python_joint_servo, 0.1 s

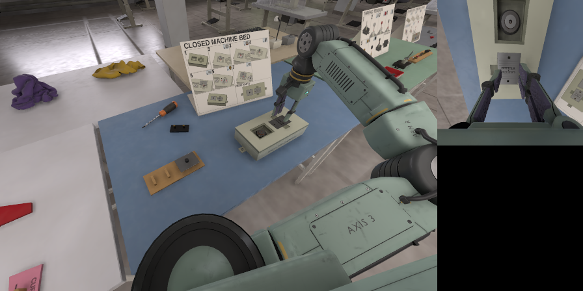R joints 89 102 -78 90 103 -97 72, 635 -363 104, 7 1 -100, 93 36 7, 34. Torso joints 617. Base. Head -13 51. Camera 230 -18 492, 62 -15 -77, -23 -97 0
arm.servo_j([1.560, 1.789, -1.367, 1.568, 1.798, -1.698, 1.252])
arm.gripper.move(0.034)
torso.move(0.617)
base.move(0.000, 0.000, 0.000)
head.move(-0.235, 0.884)

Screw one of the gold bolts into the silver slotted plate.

arm.servo_j([1.593, 1.807, -1.311, 1.697, 1.761, -1.634, 1.115])
arm.gripper.move(0.018)
head.move(-0.233, 0.884)
